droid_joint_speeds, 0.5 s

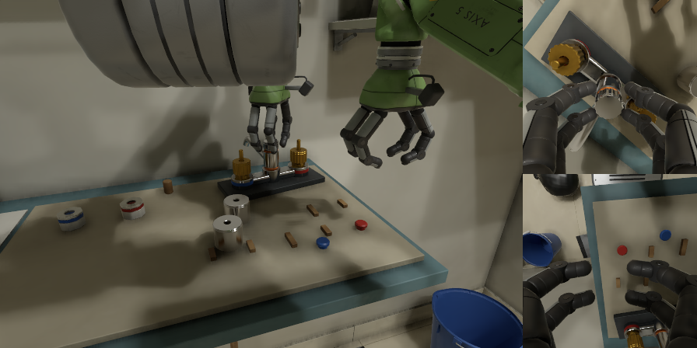R joints -15 -44 85 75 111 158 36, 383 -119 138, 0 0 -100, 0 100 0, 35, tips 19 -26 131, 18 25 131, -18 24 130, -18 -25 131. L joints -20 27 54 16 40 -119 19, 605 11 115, 0 0 -100, -76 65 0, 30, tips 18 23 146, 18 -23 146, -18 -23 147, -18 23 147. Torso joints 784. Base. Camera -35 187 336, 89 -21 -41, -24 -97 -3

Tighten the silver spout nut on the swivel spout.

[0.00, 0.00, 0.00, 0.00, 0.00, 0.00, 0.00, 0.72, 0.000, 0.000, 0.000, 0.000, 0.000, 0.000, 0.000, 0.000, 0.000, 0.000, 0.000, 0.000, 0.00, 0.08, 0.18, -0.41, -0.12, 0.23, 1.96, 0.76, 0.000, 0.000, 0.000, 0.000, 0.000, 0.000, 0.000, 0.000, 0.000, 0.000, 0.000, 0.000, 0.000, 0.000, 0.000, 0.000]
